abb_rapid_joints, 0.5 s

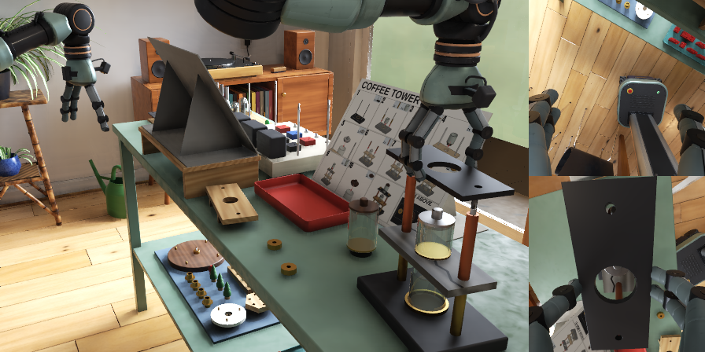R joints 10 56 69 55 -89 -163, 426 -623 261, 0 0 -100, -83 56 0, 74, tips 0 -47 146, 12 44 147, -12 44 147. L joints -4 0 110 0 -106 90, 390 238 194, 0 0 -100, 0 -100 0, 126, tips 0 75 145, 12 -74 147, -12 -74 147. Torso joints 941. Base. Camera -308 -890 525, 72 59 -36, 63 -77 0
T_ROB_R: MoveAbsJ [10.4,56.4,69.3,54.9,-88.8,-162.8], vmax, fine, tool0;
T_ROB_R: g_MoveTo 73.7;
T_ROB_R: Set_thumb [0.0,-47.2,145.5];
T_ROB_R: Set_index [11.5,43.6,146.7];
T_ROB_R: Set_middle [-11.5,43.7,146.7];
T_ROB_L: MoveAbsJ [-4.1,0.4,110.5,0.4,-106.4,90.1], vmax, fine, tool0;
T_ROB_L: g_MoveTo 126.1;
T_ROB_L: Set_thumb [0.0,75.2,145.4];
T_ROB_L: Set_index [11.5,-74.1,146.5];
T_ROB_L: Set_middle [-11.5,-74.1,146.5];
Set_torso [940.6];
Set_base [0.0,0.0,0.0];

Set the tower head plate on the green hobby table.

T_ROB_R: MoveAbsJ [1.7,60.8,82.7,60.6,-88.3,-152.1], vmax, fine, tool0;
T_ROB_R: g_MoveTo 58.7;
T_ROB_R: Set_thumb [0.0,-18.5,140.8];
T_ROB_R: Set_index [11.5,18.8,142.7];
T_ROB_R: Set_middle [-11.5,19.9,142.9];
T_ROB_L: MoveAbsJ [-4.1,0.5,110.5,0.5,-106.4,90.2], vmax, fine, tool0;
